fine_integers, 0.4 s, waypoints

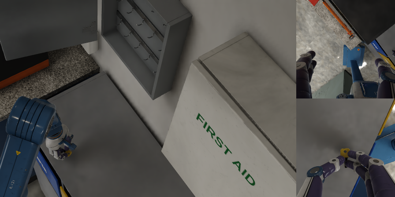R 438 -294 50, 2 -17 -99, -92 38 -8, 2, tips 0 -10 145, 12 12 147, -12 6 146. L 549 225 482, 0 0 -100, 0 -100 0, 126, tips 0 75 145, 12 -74 147, -12 -74 147. Camera -138 -540 1502, 51 -1 -86, 17 -98 11
43794,-29353,5015,16937,-25421,2283,230,0,-1028,14491,1151,1237,14717,-1152,587,14572,54881,22548,48200,31415,1,-63,12610,0,7514,14544,1152,-7408,14653,-1151,-7408,14653

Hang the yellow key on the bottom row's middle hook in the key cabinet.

49906,-33800,17856,19119,-20819,7029,0,0,632,13621,1152,-295,14078,-1152,-551,14021,54931,22466,48188,31416,-1,-35,12610,0,7514,14544,1151,-7408,14653,-1152,-7408,14653
